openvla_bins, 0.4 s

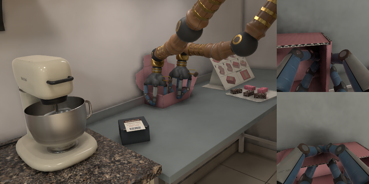R 239 24 1485, -8 98 15, -99 -9 5, 2, tips 0 -10 177, 9 0 178, -1 12 177, -13 0 178. L 92 65 1461, -7 99 15, -6 14 -99, 11, tips 0 12 175, 19 -4 172, 4 -19 172, -10 1 175. Base. Camera 1351, -8 -96 -27

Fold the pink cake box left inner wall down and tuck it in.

128 128 128 128 128 128 0 128 129 127 128 128 128 128 128 128 128 128 128 128 129 129 121 127 134 0 128 127 127 130 131 129 126 127 128 128 127 128 128 128 128
